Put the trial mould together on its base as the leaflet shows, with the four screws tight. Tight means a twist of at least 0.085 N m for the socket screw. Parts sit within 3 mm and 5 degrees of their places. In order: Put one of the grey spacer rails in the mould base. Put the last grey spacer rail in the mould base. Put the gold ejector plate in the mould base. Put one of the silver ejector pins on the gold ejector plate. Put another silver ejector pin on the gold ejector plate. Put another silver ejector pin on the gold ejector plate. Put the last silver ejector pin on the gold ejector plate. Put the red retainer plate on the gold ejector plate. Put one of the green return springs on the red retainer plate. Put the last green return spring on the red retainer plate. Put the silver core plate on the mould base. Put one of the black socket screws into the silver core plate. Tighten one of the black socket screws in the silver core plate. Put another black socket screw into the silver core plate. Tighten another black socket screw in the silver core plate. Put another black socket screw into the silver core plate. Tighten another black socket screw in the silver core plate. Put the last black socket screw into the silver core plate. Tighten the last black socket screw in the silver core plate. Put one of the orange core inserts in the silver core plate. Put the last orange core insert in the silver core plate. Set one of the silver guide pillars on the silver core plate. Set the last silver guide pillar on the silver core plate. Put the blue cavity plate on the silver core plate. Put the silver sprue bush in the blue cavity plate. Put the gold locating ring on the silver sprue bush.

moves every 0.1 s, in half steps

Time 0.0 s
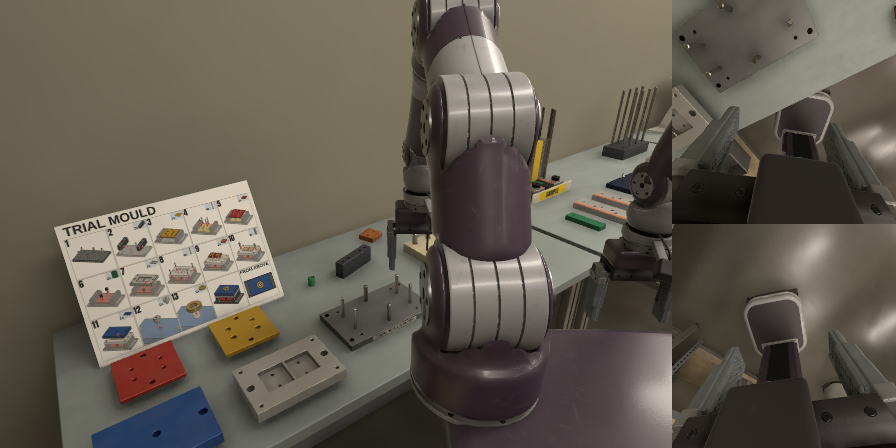C526 R613621397500600500599500489094e618500369 L535617436500600500599500489094e534507390

R500498498 L500498498
B502500503
B506500513
B511501525
B517502538
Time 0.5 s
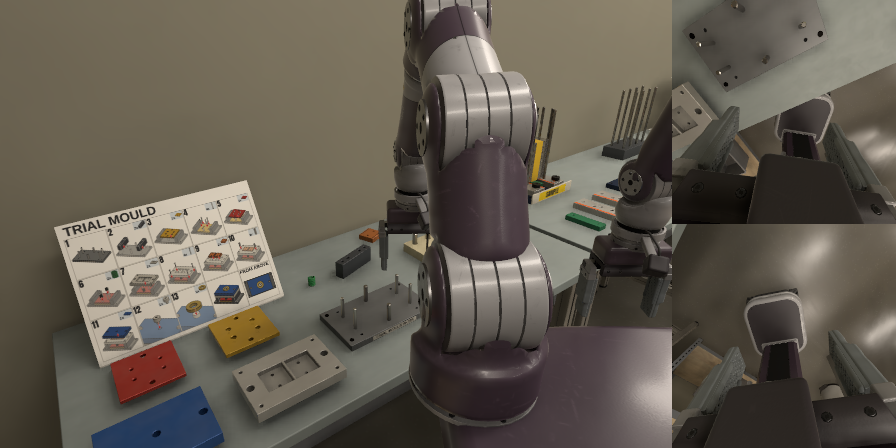C526 R609621402500600500600500494094e616500372 L530617436500600500600500494094e531507391

B522503550
B526503559
B530504567
B533504573
B535504577
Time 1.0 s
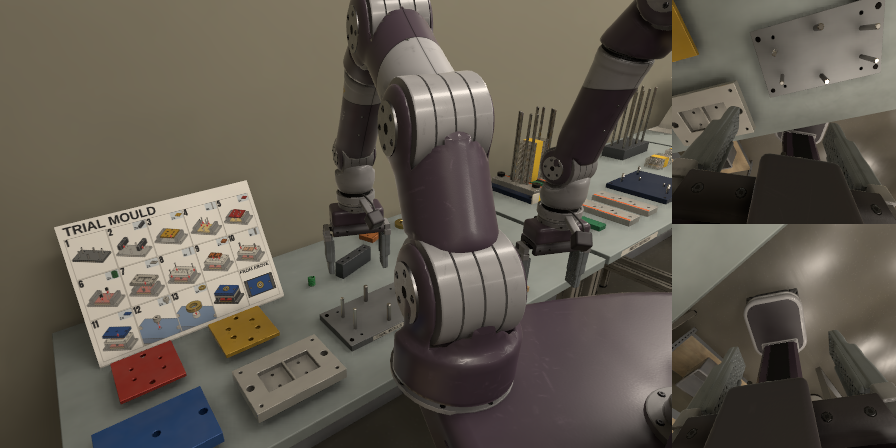C526 R587621423500600500599500517094e602500394 L502617438500600500598500517094e515507394

B536505580
B535505578
B533505575
B531504571
B528504564
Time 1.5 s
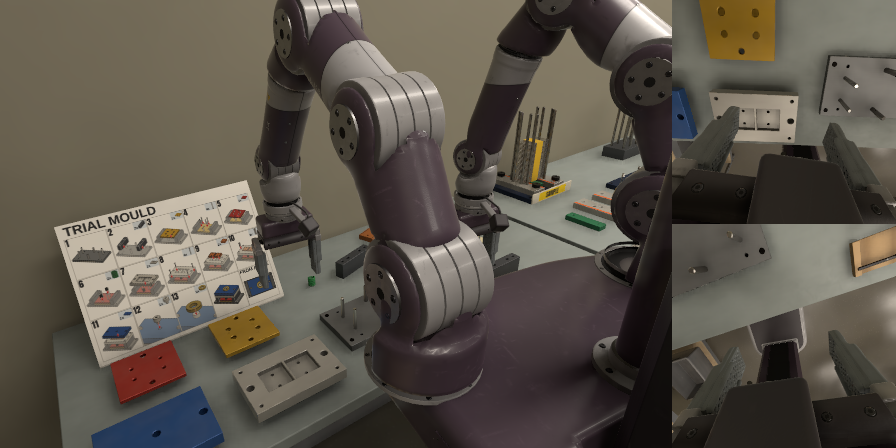C526 R557621439500600500590500543094e579500416 L470617430500600500590500543094e495507391

B525503555
B520502545
B515501533
B509501519
hold
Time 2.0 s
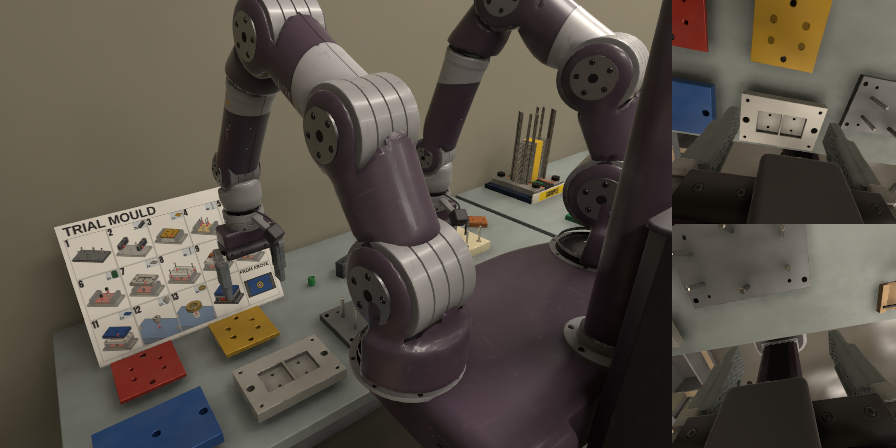C526 R541621444500600500584500554094e564500424 L457617424500600500584500554094e485507388

hold
hold
hold
hold
hold
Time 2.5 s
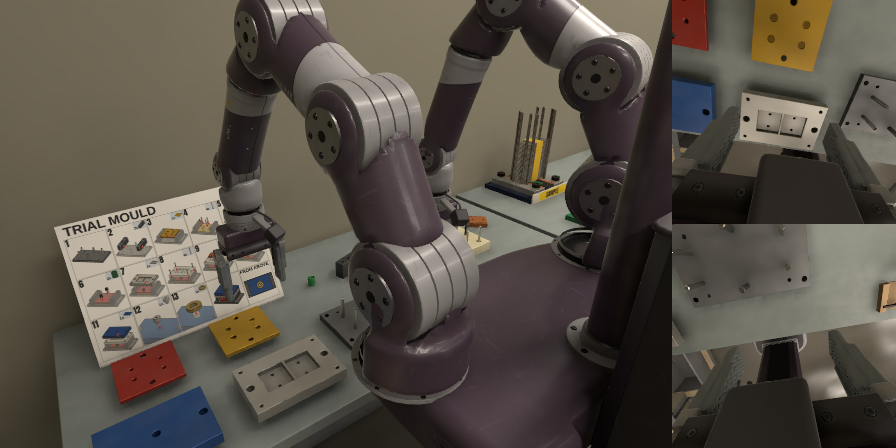C526 R541621443500600500584500554094e564500425 L457617424500600500584500554094e485507388

hold
hold
L471506517509504506500
L439514538518506511500
L422516549524506512500
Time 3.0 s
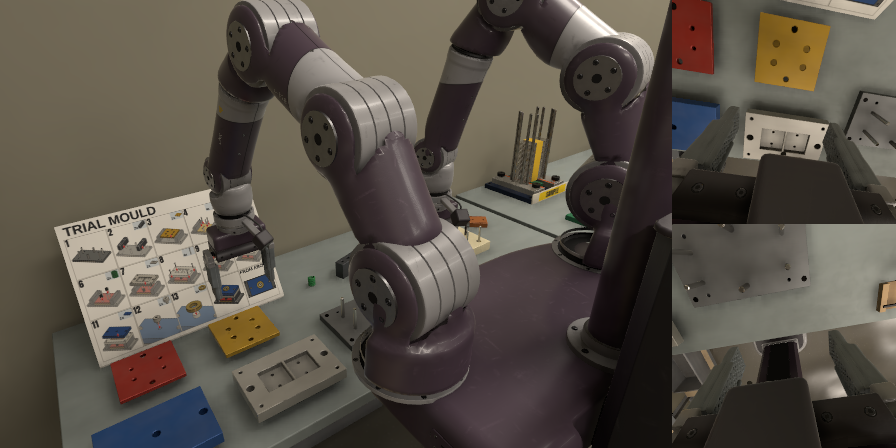C526 R542621443500600500584500554094e564500425 L449619429496600508586499552094e482509389

L422514551526508515500
L422512551526508515500
L422512549526508515500
L425514548524508514500
L425514548524506514500
